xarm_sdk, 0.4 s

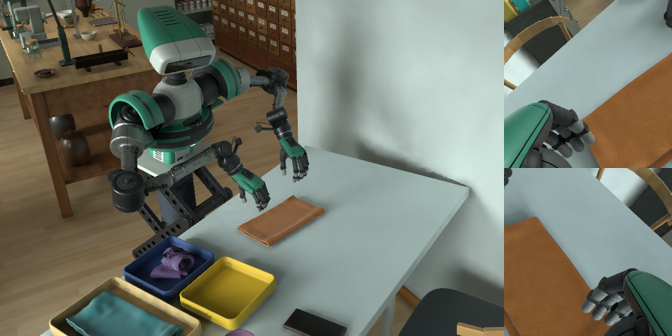R 400 -52 111, -11 8 -99, 96 26 -9, 49, tips 15 15 124, 21 79 125, 4 79 125, -13 79 121, -27 81 109. L 404 164 111, -1 -12 -99, -96 28 -2, 49, tips 15 -15 124, 21 -79 125, 4 -79 125, -12 -79 122, -28 -81 110. Base. Camera 1377 -1274 1075, -55 69 -47, 80 60 -6
right.set_servo_cartesian([400.2, -52.1, 111.2, -174.8, -5.9, 104.8])
right.set_gripper_position(432)
right.move_thumb(15.3, 14.8, 124.4)
right.move_index(21.1, 78.6, 125.1)
right.move_middle(4.0, 78.7, 125.4)
right.move_ring(-12.5, 79.4, 121.3)
right.move_little(-27.1, 81.1, 108.8)
left.set_servo_cartesian([403.8, 164.4, 110.6, -178.9, -6.6, -106.6])
left.set_gripper_position(432)
left.move_thumb(14.6, -14.9, 124.4)
left.move_index(21.1, -78.6, 125.4)
left.move_middle(3.9, -78.8, 125.4)
left.move_ring(-12.4, -79.0, 121.7)
left.move_little(-27.6, -81.1, 109.6)
base.move(0.0, 0.0, 0.0)

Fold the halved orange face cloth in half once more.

right.set_servo_cartesian([431.9, -29.0, 119.2, -175.2, -5.1, 118.7])
right.set_gripper_position(429)
right.move_thumb(14.6, 14.6, 124.4)
right.move_index(21.1, 78.5, 125.1)
right.move_middle(4.0, 79.3, 125.4)
right.move_ring(-12.5, 79.8, 121.3)
right.move_little(-27.2, 81.2, 108.7)
left.set_servo_cartesian([408.6, 170.6, 111.0, -177.3, -5.2, -120.4])
left.set_gripper_position(439)
left.move_thumb(14.7, -14.4, 124.4)
left.move_index(21.1, -79.6, 125.5)
left.move_middle(3.9, -78.6, 125.4)
left.move_ring(-12.4, -80.0, 121.7)
left.move_little(-27.6, -82.1, 109.6)
base.move(0.2, 0.0, 0.0)
